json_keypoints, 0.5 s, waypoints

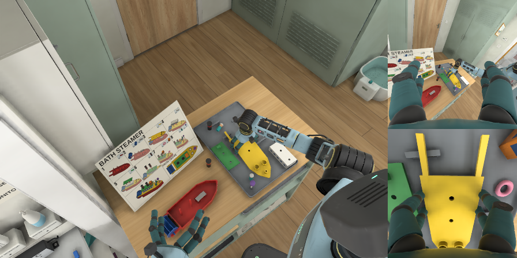R 406 -461 22, 1 -7 -100, -53 -85 5, 93, tips 18 -56 131, 19 54 132, -19 53 133, -19 -57 131. L 415 74 493, 25 -95 -18, -87 -30 38, 112, tips 19 66 131, 19 -66 131, -19 -66 131, -19 66 131. Base. Camera 254 215 1241, 28 -45 -85, -89 -45 -6
{"right": {"points": [404.1, -452.8, 141.5, 435.4, -412.6, 19.0, 375.9, -508.6, 24.5], "thumb": [18.4, -55.7, 131.5], "index": [18.6, 53.6, 132.4], "middle": [-18.6, 52.6, 132.6], "ring": [-18.6, -57.0, 131.4]}, "left": {"points": [385.1, 188.0, 514.7, 357.5, 54.0, 518.1, 472.7, 93.8, 468.2], "thumb": [18.6, 66.1, 131.0], "index": [18.6, -66.2, 131.0], "middle": [-18.6, -66.2, 131.0], "ring": [-18.6, 66.2, 131.0]}, "base": [0.0, 0.0, 0.000]}

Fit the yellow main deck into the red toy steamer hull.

{"right": {"points": [406.8, -444.8, 176.4, 433.7, -412.3, 53.8, 382.1, -495.5, 59.7], "thumb": [18.5, -17.4, 129.4], "index": [18.6, -1.6, 123.2], "middle": [-18.6, -1.6, 123.4], "ring": [-18.6, 0.7, 123.9]}, "left": {"points": [385.3, 186.9, 514.9, 357.7, 52.8, 518.2, 472.9, 92.6, 468.3]}, "base": [0.2, -1.0, 0.000]}
